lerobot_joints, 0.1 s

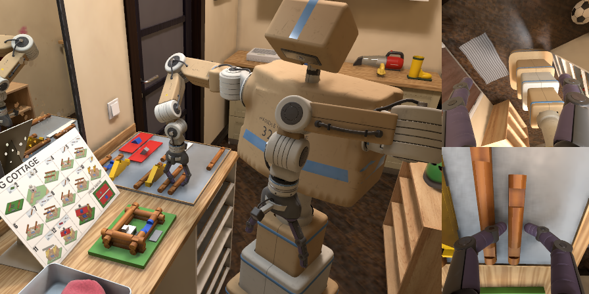R joints 86 97 -126 131 -56 -25 2, 136 -457 25, 0 0 -100, -41 91 0, 26, tips 0 -21 146, 0 21 147. L joints 119 19 -100 101 -84 25 -99, 375 163 273, 0 0 -100, 0 -100 0, 126, tips 0 75 146, 0 -74 147. Torso joints 520. Base. Camera 908 480 841, -65 -60 -48, -69 72 3
{"right_j1.pos": 85.6, "right_j2.pos": 97.4, "right_j3.pos": -125.9, "right_j4.pos": 130.8, "right_j5.pos": -56.2, "right_j6.pos": -25.0, "right_j7.pos": 1.6, "right_grip.pos": 20, "right_thumb_x.pos": 0.0, "right_thumb_y.pos": -21.1, "right_thumb_z.pos": 145.9, "right_index_x.pos": 0.0, "right_index_y.pos": 21.1, "right_index_z.pos": 146.6, "left_j1.pos": 118.6, "left_j2.pos": 19.2, "left_j3.pos": -100.5, "left_j4.pos": 101.4, "left_j5.pos": -83.8, "left_j6.pos": 25.3, "left_j7.pos": -98.8, "left_grip.pos": 100, "left_thumb_x.pos": 0.0, "left_thumb_y.pos": 74.6, "left_thumb_z.pos": 146.0, "left_index_x.pos": 0.0, "left_index_y.pos": -74.0, "left_index_z.pos": 146.5, "t1.pos": 519.8, "forward.pos": 0.0, "left.pos": 0.0, "turn_left.pos": 0.0}

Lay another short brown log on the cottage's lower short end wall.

{"right_j1.pos": 85.6, "right_j2.pos": 97.4, "right_j3.pos": -125.9, "right_j4.pos": 130.8, "right_j5.pos": -56.2, "right_j6.pos": -25.0, "right_j7.pos": 1.6, "right_grip.pos": 16, "right_thumb_x.pos": 0.0, "right_thumb_y.pos": -16.1, "right_thumb_z.pos": 145.9, "right_index_x.pos": 0.0, "right_index_y.pos": 16.0, "right_index_z.pos": 146.6, "left_j1.pos": 118.6, "left_j2.pos": 19.2, "left_j3.pos": -100.5, "left_j4.pos": 101.4, "left_j5.pos": -83.8, "left_j6.pos": 25.3, "left_j7.pos": -98.8, "left_grip.pos": 100, "left_thumb_x.pos": 0.0, "left_thumb_y.pos": 74.6, "left_thumb_z.pos": 146.0, "left_index_x.pos": 0.0, "left_index_y.pos": -74.0, "left_index_z.pos": 146.5, "t1.pos": 519.8, "forward.pos": 0.1, "left.pos": 0.1, "turn_left.pos": 0.0}
